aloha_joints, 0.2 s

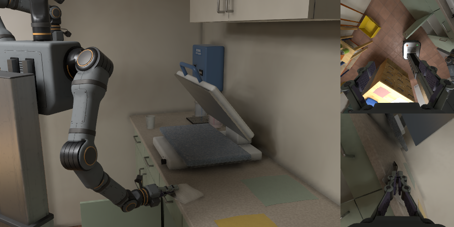R joints -35 9 79 -140 -43 -80, 344 -360 26, 92 -37 -11, -10 -50 86, 2. L joints 3 145 111 144 -76 12, 402 338 519, 0 0 -100, 0 -100 0, 106. Torso joints 936. Camera -775 -1001 685, 84 49 -25, 50 -86 -1
[0.057, 2.526, 1.941, 2.505, -1.327, 0.217, 1.00, -0.606, 0.155, 1.384, -2.451, -0.746, -1.394, 0.02, 0.936]

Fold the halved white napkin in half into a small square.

[0.057, 2.525, 1.941, 2.504, -1.328, 0.217, 1.00, -0.625, 0.149, 1.429, -2.427, -0.727, -1.336, 0.13, 0.936]
